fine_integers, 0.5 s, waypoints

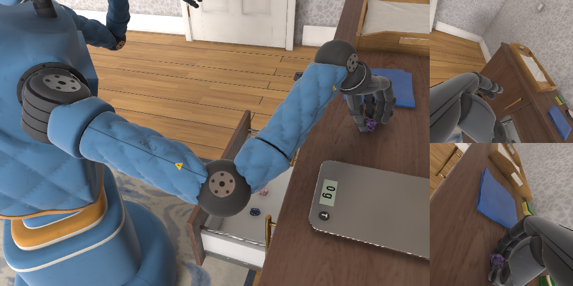R 749 -391 453, 16 -25 -95, 93 37 6, 25, tips 15 21 125, 25 63 125, 6 62 125, -14 58 121. L 552 190 606, 33 -88 -35, -84 -44 31, 96, tips 17 13 122, 29 -106 123, 6 -107 125, -18 -107 121. Camera 238 -830 950, 24 71 -66, 91 -40 -9
74879,-39112,45265,16146,23583,-1659,2496,1472,2098,12462,2491,6265,12520,560,6223,12532,-1357,5820,12115,55219,18968,60642,18854,-8818,10254,9600,1685,1262,12196,2905,-10595,12350,560,-10686,12460,-1799,-10704,12098

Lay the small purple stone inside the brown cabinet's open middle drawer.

74696,-38905,49287,16223,23525,-1559,904,1613,2994,12257,2440,5604,12316,560,5703,12327,-1341,5387,12110,55226,18976,60606,18838,-8844,10293,9600,1685,1262,12196,2905,-10594,12350,560,-10685,12460,-1800,-10704,12098
